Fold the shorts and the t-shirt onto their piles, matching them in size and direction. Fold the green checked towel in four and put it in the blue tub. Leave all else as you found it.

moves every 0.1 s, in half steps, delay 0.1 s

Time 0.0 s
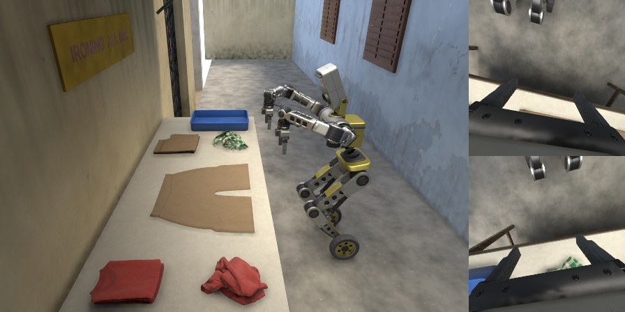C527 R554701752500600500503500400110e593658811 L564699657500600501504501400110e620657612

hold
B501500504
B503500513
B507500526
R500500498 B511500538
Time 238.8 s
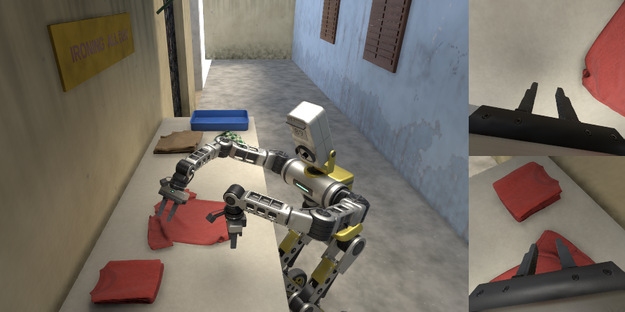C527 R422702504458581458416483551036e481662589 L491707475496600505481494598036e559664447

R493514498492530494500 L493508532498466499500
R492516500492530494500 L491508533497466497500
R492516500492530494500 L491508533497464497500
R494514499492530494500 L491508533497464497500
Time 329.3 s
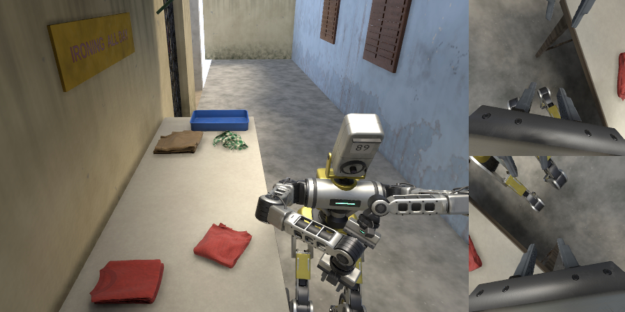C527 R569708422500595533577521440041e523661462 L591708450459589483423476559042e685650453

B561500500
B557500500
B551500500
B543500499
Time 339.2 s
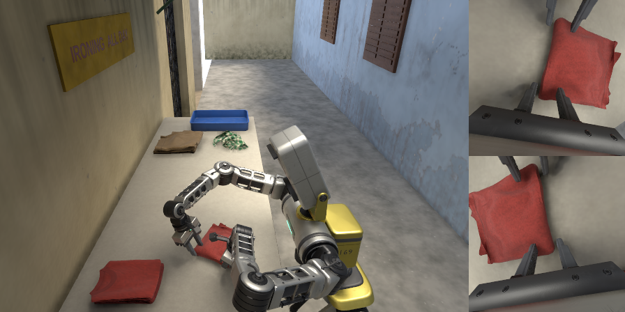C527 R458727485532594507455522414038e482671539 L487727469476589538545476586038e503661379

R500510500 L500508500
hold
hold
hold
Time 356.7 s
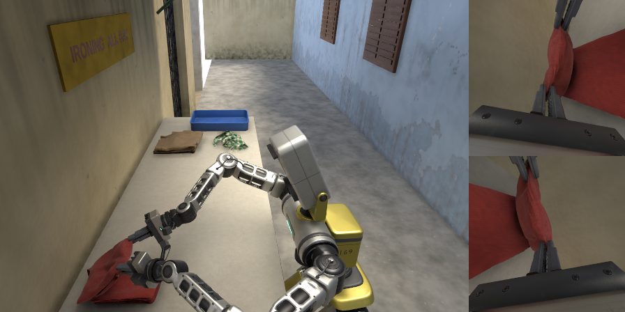C527 R401695464410533471466406499004e486662542 L402695432412531536534594501007e506686367

L500500500
R500500500
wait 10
R506504501500500498500 L506504501
R511510502 L513510501500500498500
R516516500499500496500 L516516500
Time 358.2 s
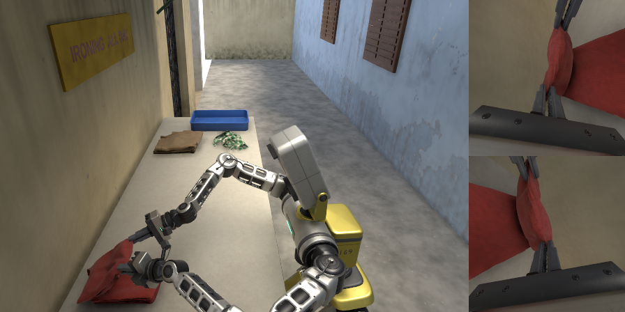C527 R402695464410533471465406499004e486662542 L403696432412532536535594501007e507686366

R522522499501500496500e503496505 L521522501501500496500
R525524500501500496500 L525528500501500494500
R527528502501500494500 L527530500501500494500
R527532502501500494500 L527530502501500494500
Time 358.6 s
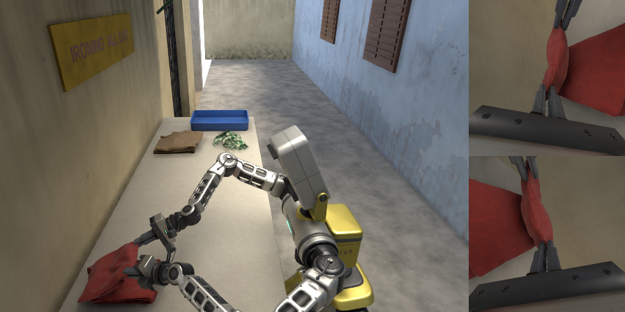C527 R406699464411536471463407499004e486662543 L408700432413535536537593501007e509688365

R525532500501500494500 L525532502501500494500
R523534501501500494500 L523534501501500494500
R523536501500500492500 L523536501500502492500
R521536501500500492500 L521536501500500492500e507504494
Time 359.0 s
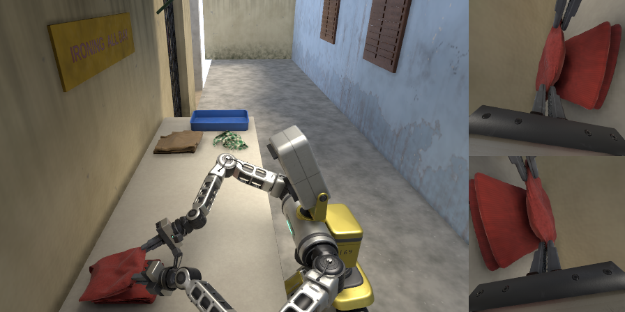C527 R413708465413541471458409498004e485665545 L414708432415539536542591502007e512691362

R519536502500500492500 L521536501500500492500e507504494
R518534500500500492500 L516534500500500492500e507506494
R515532501500500492500 L515532501501500494500
R510524500 L512524499501500494500
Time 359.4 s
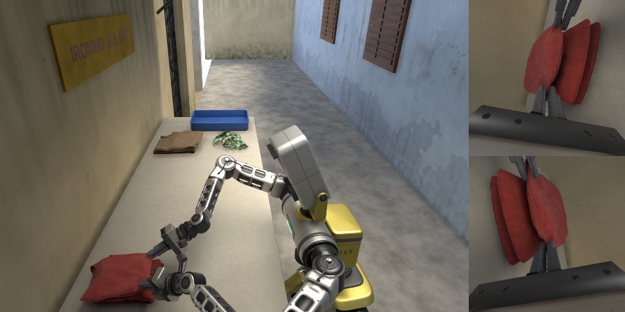C527 R416715465416546471453412498004e485667545 L418715432418544536547588502007e513692361

R508518500501500496500 L508518500
L504508501500500498500
hold
L500502500
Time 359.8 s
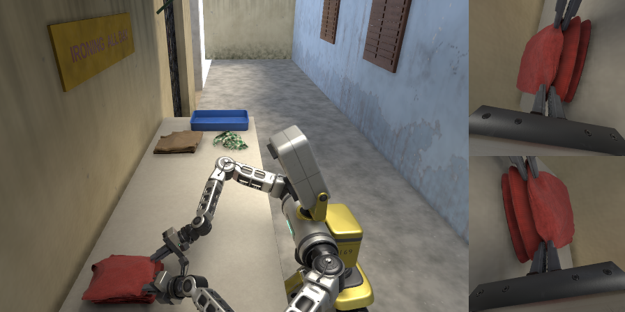C527 R418719465417548471450413498004e484668545 L419719432419546536550587502007e514693360

R500500500
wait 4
R502500500 L502500501
R506502501499500502500 L506502501
R511502502 L510502500500500502500
R513502501500500502500e502494501 L512504499
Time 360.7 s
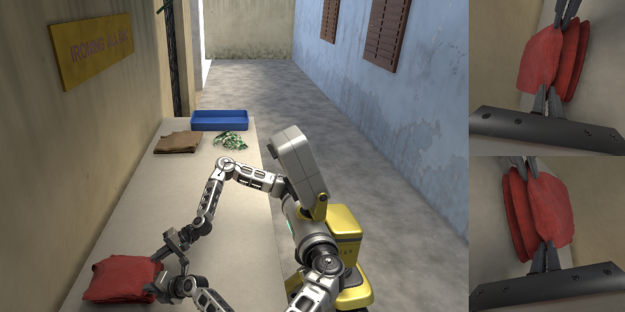C527 R419719465417547471451413498004e485668546 L420719433419545536549587502007e514694360

R512502499500500502500 L515504501499500502500
R512502499501500504500 L515504501499500502500
R511502502 L510504500
R508502500 L506504501500500500500
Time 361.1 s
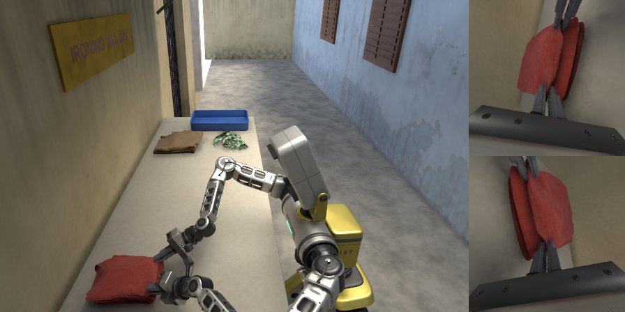C527 R422719465416546471453412498004e485668546 L423719433417544536547588502007e516695359

L504504501
hold
hold
hold
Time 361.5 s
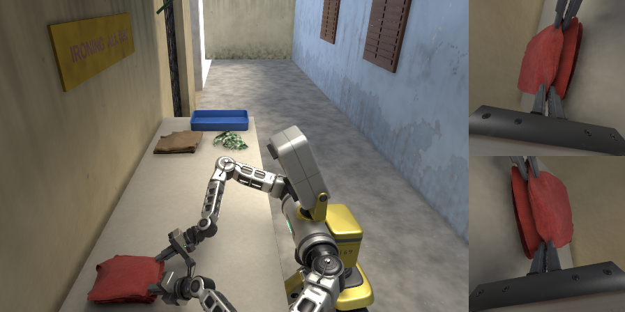C527 R422719465416546471453412498004e485668546 L424719433417543536547588502007e516695358

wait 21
R500498500 L500500500
R500494500 L500496500
R500490502 L502490500
R502488501 L502486501
R504488499 L504486501
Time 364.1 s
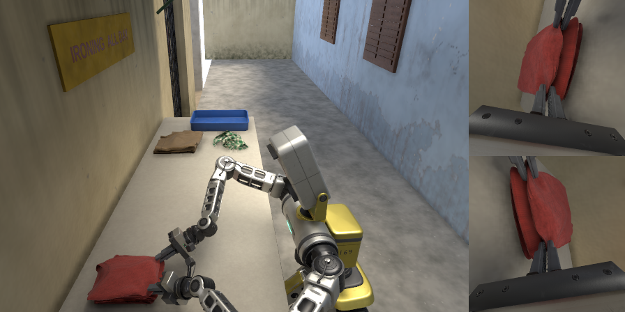C527 R422718465416546471453412498004e485667546 L424718432417544536547588502007e516695358

R508488500 L506488501
R510492500 L510492500
R512498499 L513498501
R510500500 L510500500
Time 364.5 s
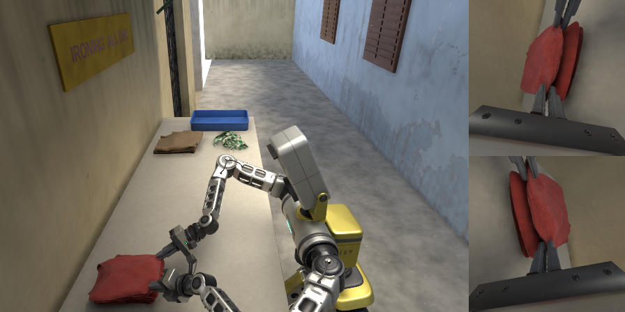C527 R424716465416546471453412498004e486666547 L426716433417544536547588502007e517694357

R508500500 L508500500
hold
hold
hold
